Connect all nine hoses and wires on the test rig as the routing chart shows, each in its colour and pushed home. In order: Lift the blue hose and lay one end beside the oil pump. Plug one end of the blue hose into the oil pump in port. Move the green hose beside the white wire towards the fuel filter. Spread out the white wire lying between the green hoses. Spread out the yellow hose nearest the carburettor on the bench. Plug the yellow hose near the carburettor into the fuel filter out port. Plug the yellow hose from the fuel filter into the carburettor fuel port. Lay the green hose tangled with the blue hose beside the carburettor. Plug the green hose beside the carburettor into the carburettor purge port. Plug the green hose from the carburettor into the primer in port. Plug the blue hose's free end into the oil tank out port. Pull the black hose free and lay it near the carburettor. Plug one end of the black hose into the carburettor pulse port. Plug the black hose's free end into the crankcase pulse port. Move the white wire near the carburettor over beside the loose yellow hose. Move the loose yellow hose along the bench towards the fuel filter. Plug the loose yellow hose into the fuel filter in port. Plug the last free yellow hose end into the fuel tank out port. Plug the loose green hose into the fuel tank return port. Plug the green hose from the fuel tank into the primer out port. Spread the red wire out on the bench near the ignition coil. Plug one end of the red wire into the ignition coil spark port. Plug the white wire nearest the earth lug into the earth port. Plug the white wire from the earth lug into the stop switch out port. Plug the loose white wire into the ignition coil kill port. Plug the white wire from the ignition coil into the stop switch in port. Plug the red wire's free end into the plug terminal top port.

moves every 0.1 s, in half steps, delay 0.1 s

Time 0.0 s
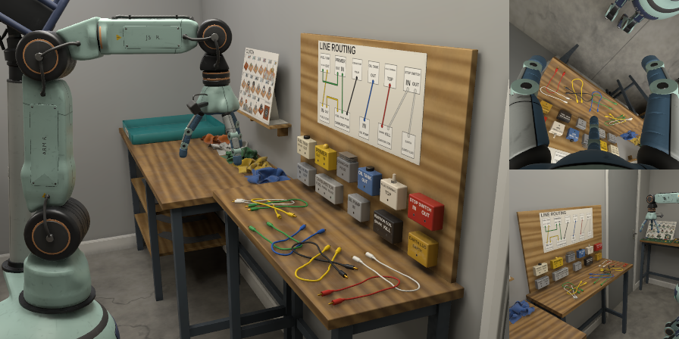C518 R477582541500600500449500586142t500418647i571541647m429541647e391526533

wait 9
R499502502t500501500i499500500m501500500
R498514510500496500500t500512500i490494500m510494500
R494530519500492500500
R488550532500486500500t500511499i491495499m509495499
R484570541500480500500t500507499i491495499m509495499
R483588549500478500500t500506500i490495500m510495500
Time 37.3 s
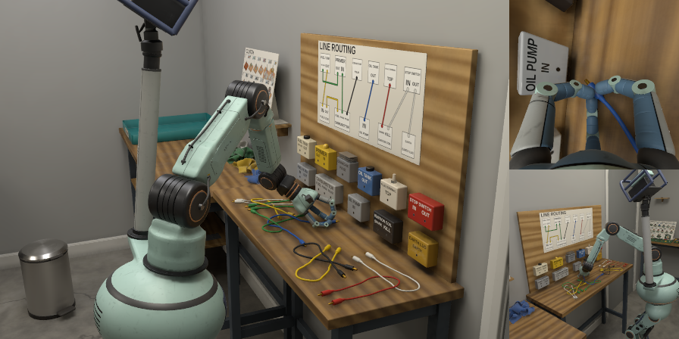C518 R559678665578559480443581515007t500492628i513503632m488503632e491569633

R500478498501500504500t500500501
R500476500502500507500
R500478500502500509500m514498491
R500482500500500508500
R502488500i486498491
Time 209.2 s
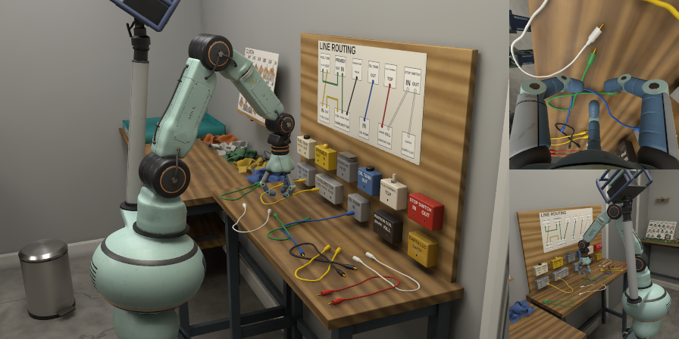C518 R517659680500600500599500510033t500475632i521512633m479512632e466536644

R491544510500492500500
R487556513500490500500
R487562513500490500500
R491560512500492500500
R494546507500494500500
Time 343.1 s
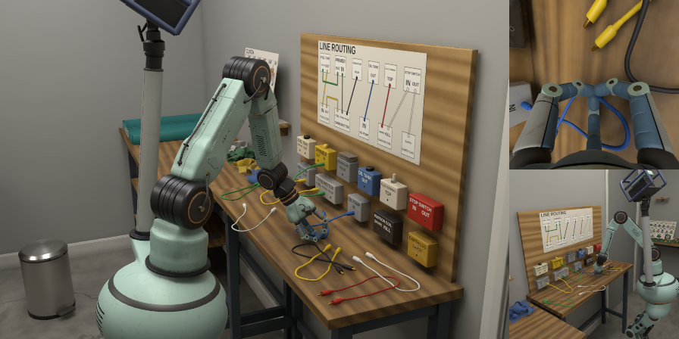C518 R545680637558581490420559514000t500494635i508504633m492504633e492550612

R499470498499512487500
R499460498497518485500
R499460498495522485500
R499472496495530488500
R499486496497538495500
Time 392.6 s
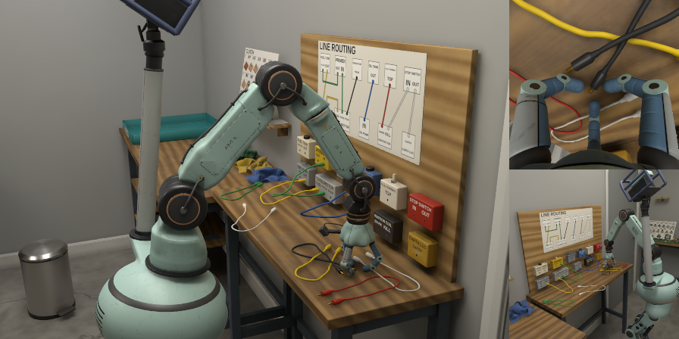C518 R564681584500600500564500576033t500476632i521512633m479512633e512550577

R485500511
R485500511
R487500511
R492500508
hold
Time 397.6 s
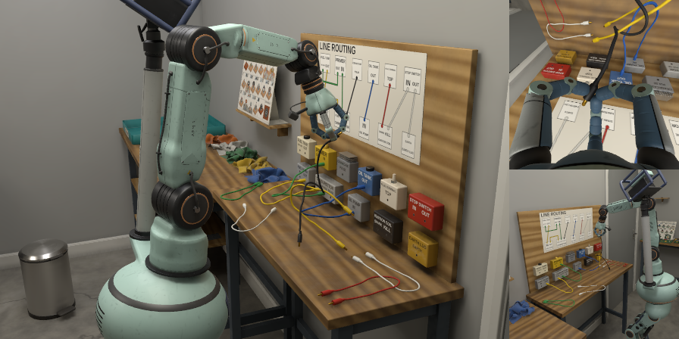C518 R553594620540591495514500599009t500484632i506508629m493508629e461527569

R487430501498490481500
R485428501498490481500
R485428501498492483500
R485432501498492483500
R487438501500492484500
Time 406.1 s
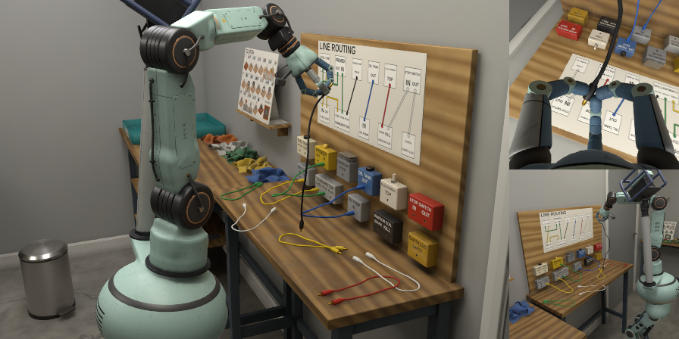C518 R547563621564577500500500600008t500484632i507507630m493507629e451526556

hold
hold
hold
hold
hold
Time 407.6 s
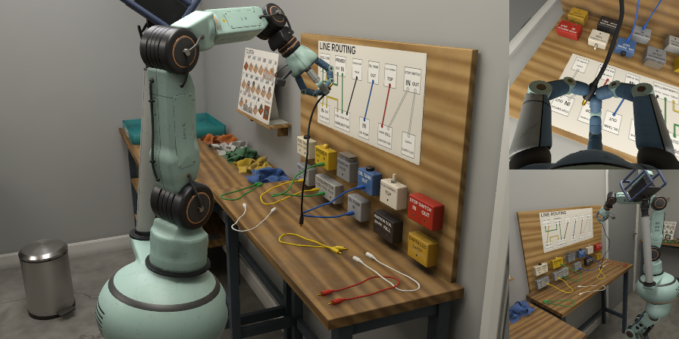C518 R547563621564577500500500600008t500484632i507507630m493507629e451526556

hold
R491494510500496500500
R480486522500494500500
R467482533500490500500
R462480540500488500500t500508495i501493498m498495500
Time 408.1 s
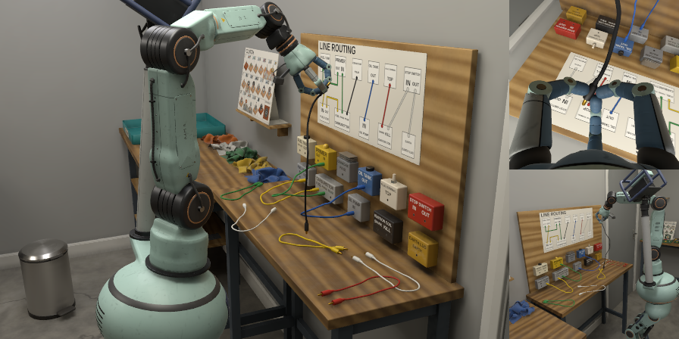C518 R545562623564577501498500600009t500484632i508507630m493507629e451526555

R458478548500486500500t500507496i502495499m497495501
R458478554500486500500
R463482559500486500500t500508495m498495499
R471484563500486500500i499493497m500495498
R478490567500486500500t500509495i497493496m501494497
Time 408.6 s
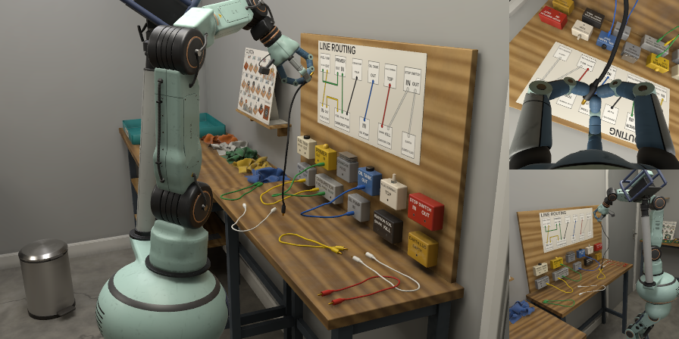C518 R535556635564576508487500599010t500484632i510507631m492507630e456526556

R483494570502486500500t500508495i498493496m500495497
R491500574501486502500t500506496i500494497m499496498
R497504573500488500500t500506497i500494498m499496499
R507506574500488500500
R516508572502490500500t500506496
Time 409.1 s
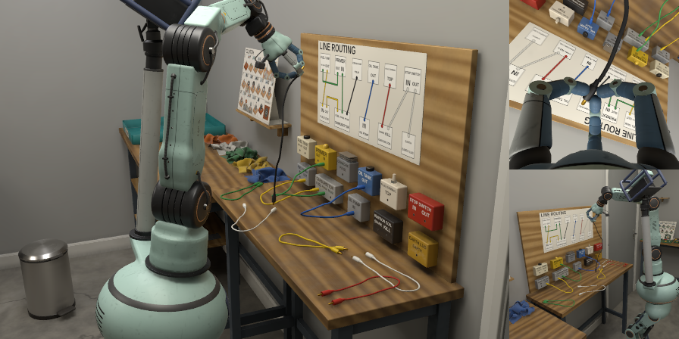C518 R530555654562577516475500597010t500484631i510508631m491507630e461527567

R527512566502492500500t500507496i499494497m500496498
R537512560500492500500i498493496m501495498
R549512553500494498500i499494497m500496498
R562514543502496499500i498493496m501495498
R566516534t500508496i497492495m503495497
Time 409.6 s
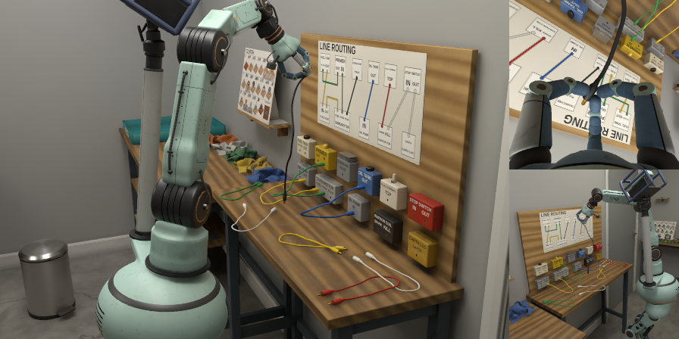C518 R539558674560577521467501594010t500484631i510508631m491507630e467529583

R566516526i496492494m503494496
R560524523500500500500
R555534519500500502500t500507496i497493496m501496498
R540548514499500504500t500506497i498494497
R521560507499500506500i499494497m500497499
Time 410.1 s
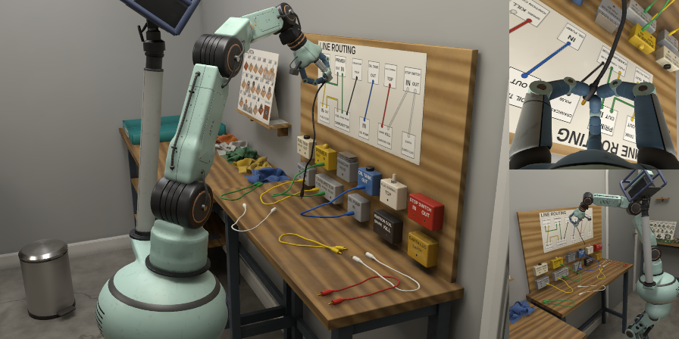C518 R554563681560577521466500594010t500484632i510507631m491507630e476534595

R500568500496500509500
R484570496495500511500
R474568496495500513500i498494496m501496498
R468566495494498515500
R466564494494498515500i497493495m502496497
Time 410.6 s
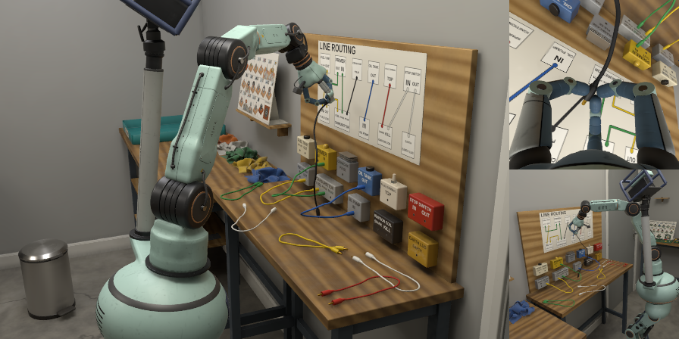C518 R555582682552583519466500594010t500484632i510507631m491507630e477535596

R462562495494500515500t500507496i496493494m503495496
R460562495494500517500i497493495m502496497
R460562495494500517500t500505497i498494496m501497498
R460560495494500517500t500506497i497494496m502496498
R460560495494500517500i498494497m501496499
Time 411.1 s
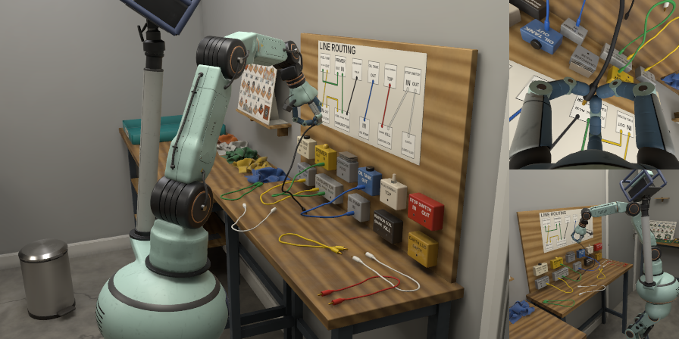C518 R545600680540591514466500594010t500484632i509507630m492507629e477535596

R462560495494500517500i497494496m502496498
R464562496494502517500t500505498i498495497m500497499
R469562493494502515500
R472564487494502515500
R476566482496502516500
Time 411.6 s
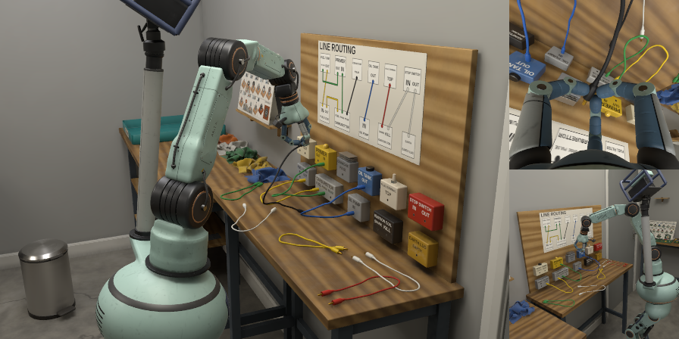C518 R534617678526596509467500594010t500484632i509507630m492507629e478536599

R480568481496502516500
R484568480494504515500m501497498
R488568481494504515500t500506497i497495496m502497498
R492568480497504514500
R497568479497506514500i496496497m502496498
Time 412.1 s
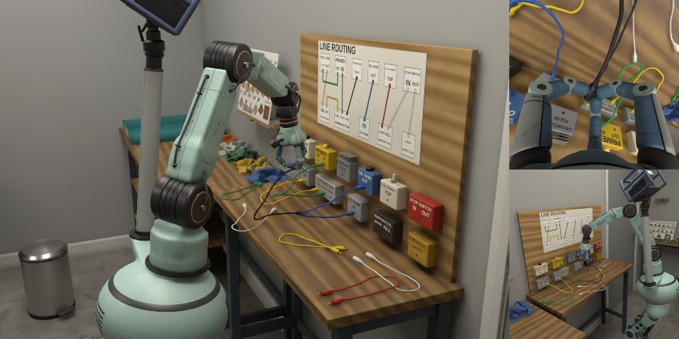C518 R529636673512599504469500595010t500484632i509507630m492508629e481539602

R503570480497506512500
R510568484498506510500t500505498i498497498m500497499
R519568488498504508500i499496498
R527568492499504506500t500505497i500496498
R531564497499504504500m501496498
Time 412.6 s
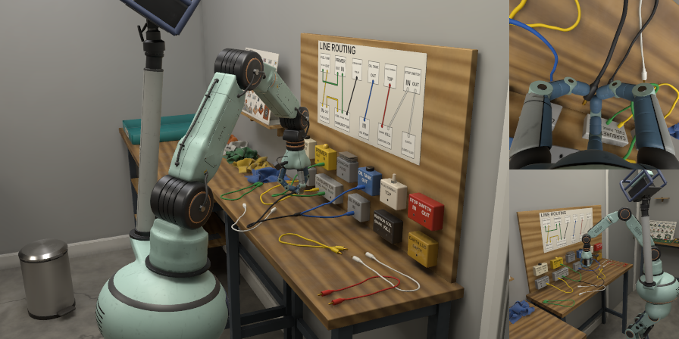C518 R529653669503600501474500597009t500484632i508508630m492508629e488545607

R537562501500504502500
R540560505500504502500i499495498m502496498
R541560508500504500500i500496498m501496498
R539556509500504498500
R534550506i499495498
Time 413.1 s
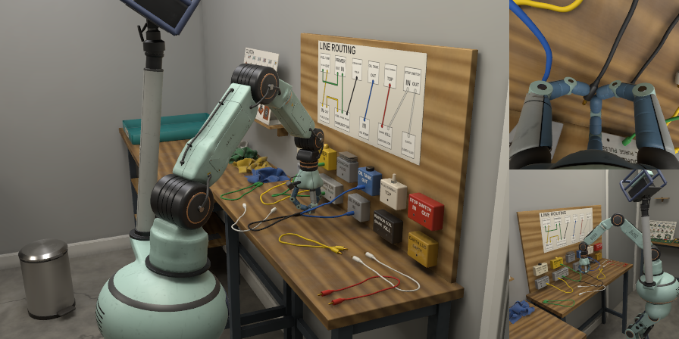C518 R539670669499600500478500597009t500484632i508508630m492508629e498556615

R522538503t500506497i498494497m503495497
R508526502t500505497i500495498m501496498
R500514500t500507497i498495498m502496498
hold
R500500500
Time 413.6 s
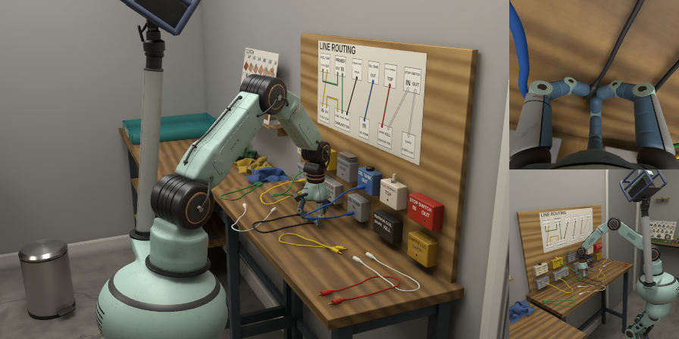C518 R545681670500600500479500598009t500484632i508508630m492508630e503563618

Rt500507497i496494497m503495497
Rt500508496i495494496m504494496
Rt500507497i497495497m503495498
Rt500503498i501497498m499497499
Rt500496500i508502501m492501501
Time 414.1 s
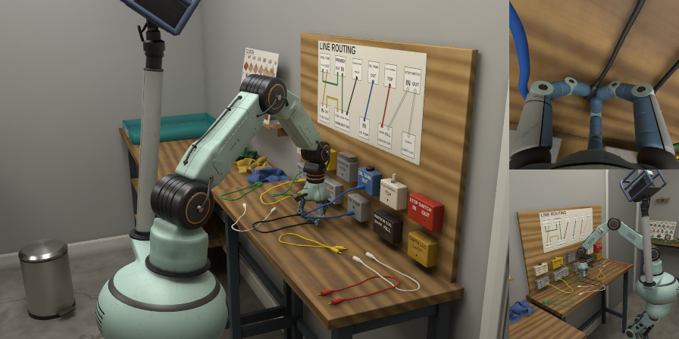C518 R545681670500600500479500598008t500485632i507508631m492508630e503563618

Rt500491501i513504502m488504502
Rt500491501i513504502m487504502
Rt500493501m491503502
Rt500498500m496501501
hold
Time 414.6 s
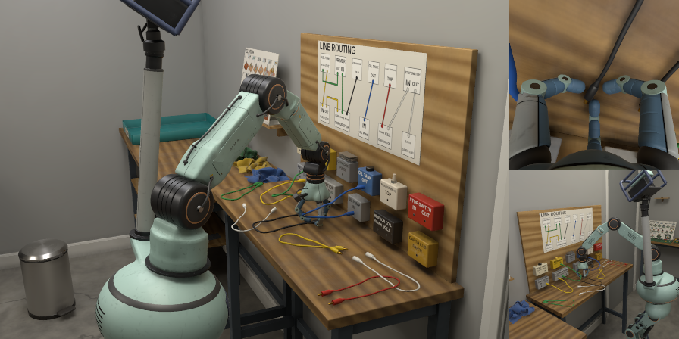C518 R545681670500600500479500598029t500477633i519512632m481511632e503563618

R500496500
R500482500
R498466500
R498450501
R500442502
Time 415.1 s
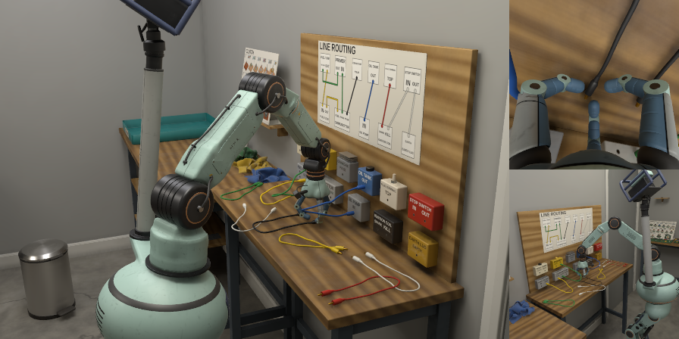C518 R545677670500600500479500598033t500476632i521513632m479512633e502561617

R502450500
R500462500
R500480500
R500494500
hold
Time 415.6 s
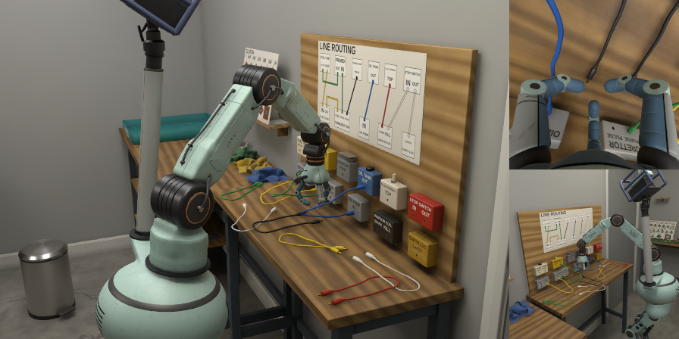C518 R545666670501600500479500598033t500476632i521513632m479512633e499555613

hold
hold
R496496501503492497500t500502500i499499500m502499500
R491490504507480489500t500505499i495497498m505497498
R482482508509464481500t500502499i499499499m502499499
R475476510510452476500t500504498i495497497m505498497
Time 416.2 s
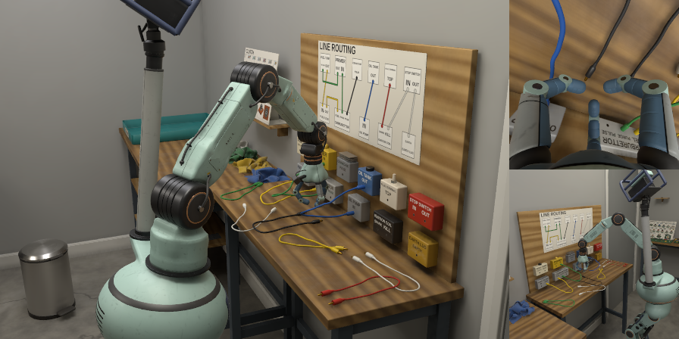C518 R544664671506600504469498595027t500479632i519511632m481510632e497553612

R470476513509442469500t500499500i499500500m501500500
R468480515506434465500t500503499i495497498m505497498
R465484516502432466500t500498501i502501502m498501502
R465488516496434466500t500502500i498499500m502499500
R467494517492436465500t500499501i502501502m498501502
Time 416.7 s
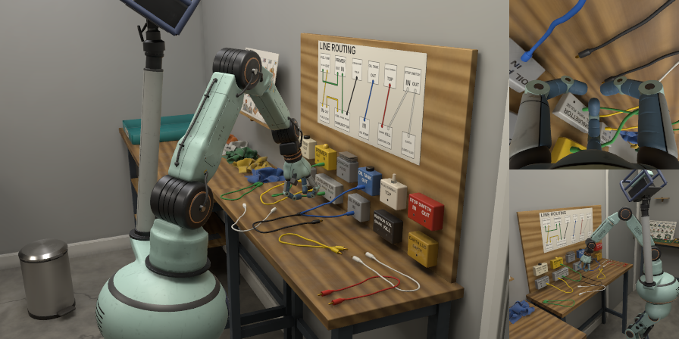C518 R537659675526595518426508567021t500481631i516509630m485509630e486544607

R467500517490434465500
R467502517486436462500t500499501m498501501
R465504516483436461500
R467510519481438460500
R469516517479440460500
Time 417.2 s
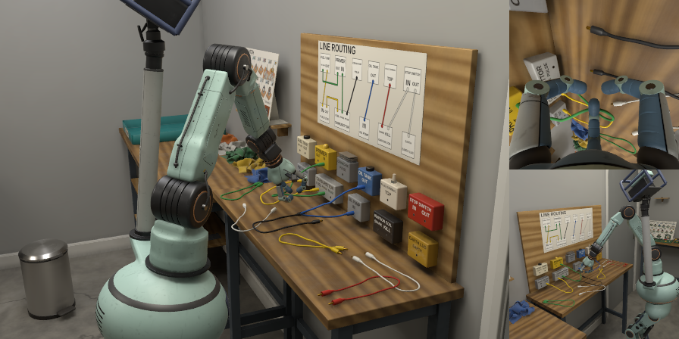C518 R527659680545584530411545505025t500480632i518510632m482510632e480541607

R469520517478446464500
R472522514479454468500
R479520509483466475500
R488514507490478483500
R495510503496488493500
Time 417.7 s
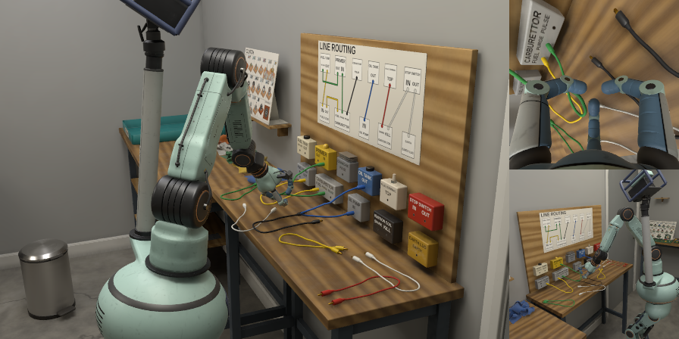C518 R520664684554576536435565461025t500480632i518510632m482510632e477544613

hold
R500500500500500500500
hold
hold
R514506503500502500500
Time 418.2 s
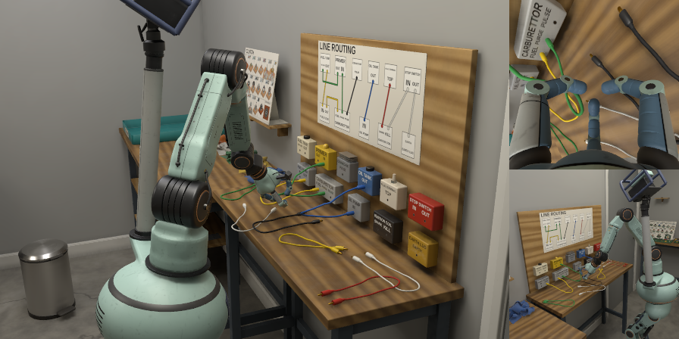C518 R520665684554576537437565458025t500480632i518510632m482510632e477544614

R529516509500504500500
R548526514500506500500
R560532516500506500500
R554538515500506500500
R540542514
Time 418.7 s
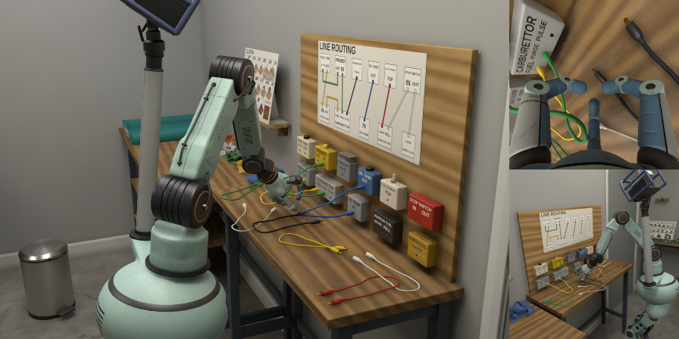C518 R531671687556576534435565460025t500480632i518510632m482510632e482550619

R521536507500502498500
R508528502
R502516500
hold
hold
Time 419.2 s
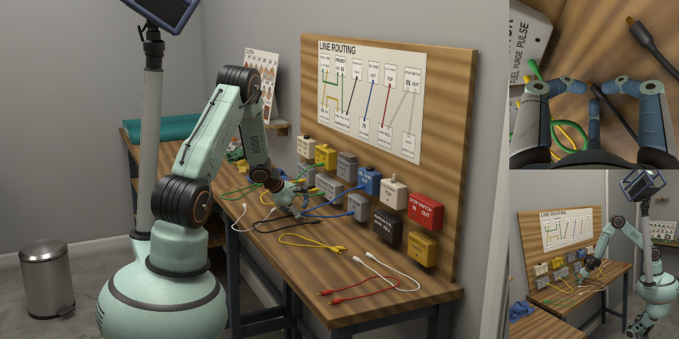C518 R535678688557575533435566461025t500480632i518510632m482510632e486557625

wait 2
R499504498500504500500
R497508497502506500500
hold
R498506500m500501501
Rt500505500i496499501m504499501
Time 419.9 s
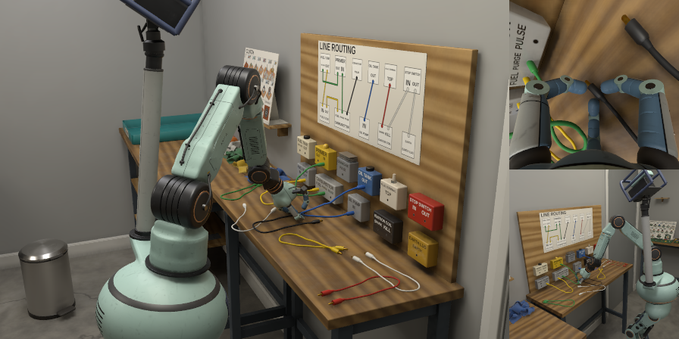C518 R535679688557575533434566464024t500480632i518509632m482509632e486557625

Ri492497501m504499501
R500504500t500505500i495499500m505499500
Rt500504500i495499500m505498500
Rt500504500i496499500m505498500
Rt500501500i499500500m502500500
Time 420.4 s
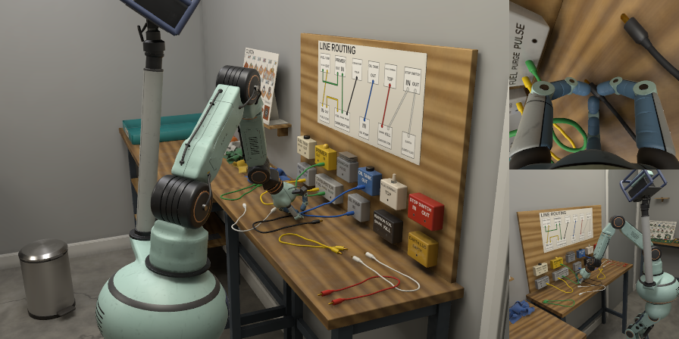C518 R535679688557575533434566464012t500486632i512506633m487507633e486557625

Rt500502498i495498497m504499497
Rt500505497i491496494m509496494
Rt500508495i487494491m513494491
Ri486494491
hold
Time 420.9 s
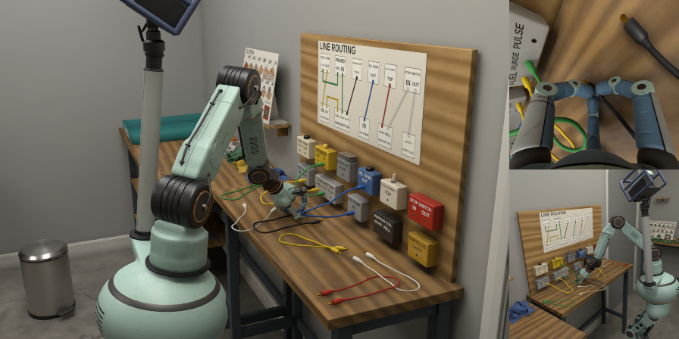C518 R535679688557575533434566464007t500491629i512504633m488505633e486557625

hold
Rm514494490
R502500499501502494500t500502500m513494491
R500500500505502487500i487497491
R498498501510500482500t500502501m512495492
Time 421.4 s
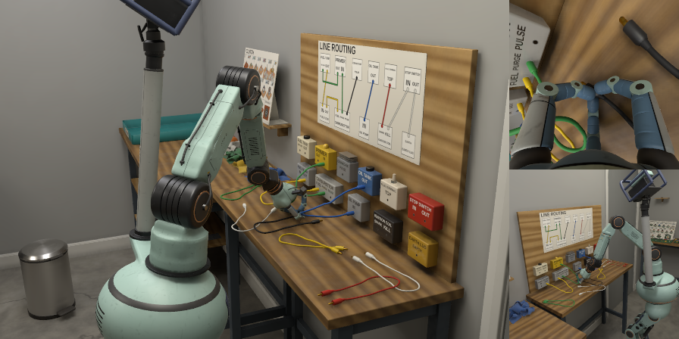C518 R535679688559574533435567464005t500493628i512503633m488505633e486557626

R498498501511500480500t500501501i488497492
R500496502511500478500m511495492
R500496502511500480500t500500501i489498493m510496493
R500492502507500487500t500500502i490499494m509496494
R500486500t500499502i491499495m508497495
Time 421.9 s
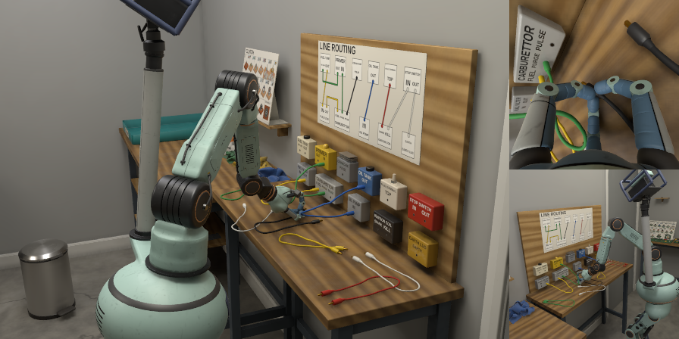C518 R535678688571559539449581472005t500493628i512503634m488506634e484561630

R502480499500500502500
R502476499497500505500t500499502i492500496m507497496
R502476499494500507500t500498502i493500497m506498497
R500478502496500507500i494501497m505498497
R500484502497500505500i495501497
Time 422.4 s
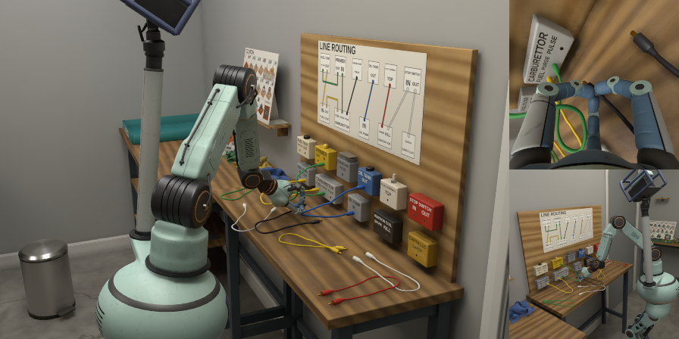C518 R535673688570561539447580470006t500492630i511503634m488506634e483557626

R500490500t500499501m504499497
Ri495501498m504499498
Rt500499501i496501498
hold
hold
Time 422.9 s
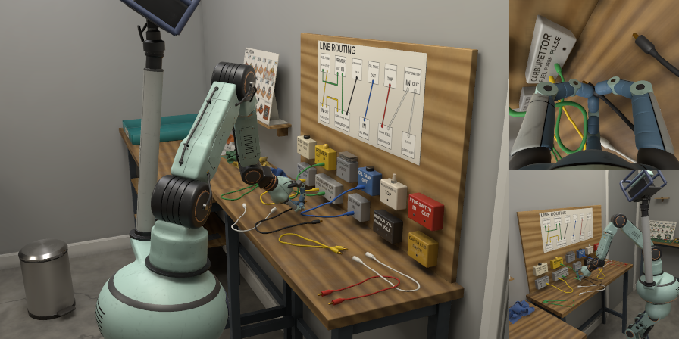C518 R535670688568563538445578469008t500490632i511504634m488506634e483554624

hold
hold
R500502502500500502500
R500510502498500508500
R502520500495500511500
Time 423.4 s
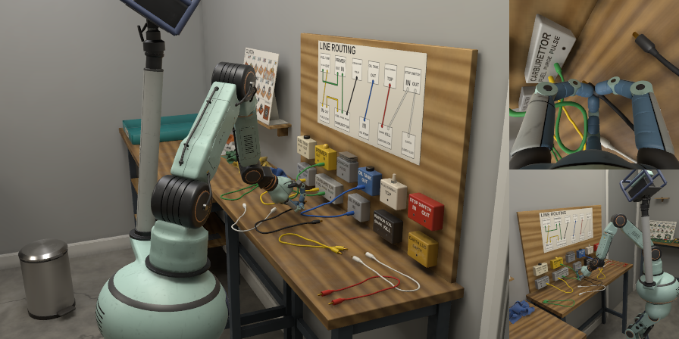C518 R535671688567564538444577469008t500490632i511504634m488506634e483554624

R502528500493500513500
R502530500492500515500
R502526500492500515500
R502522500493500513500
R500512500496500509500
